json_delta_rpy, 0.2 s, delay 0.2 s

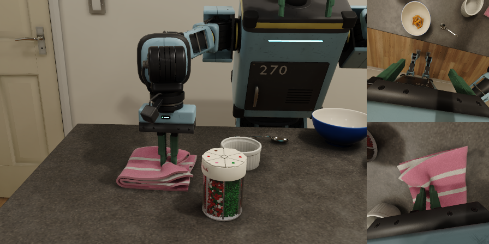R 680 -363 939, 1 1 -100, -7 -100 -1, 11. L 364 -31 1224, 0 0 -100, 0 -100 0, 110. Camera 1388 -294 1291, -94 -5 -35, -5 100 0

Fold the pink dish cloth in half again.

{"right": {"position": {"x": -1.4, "y": -8.4, "z": 15.7}, "rotation": {"roll": -0.1, "pitch": -0.5, "yaw": -0.1}, "grip": 0.05}}
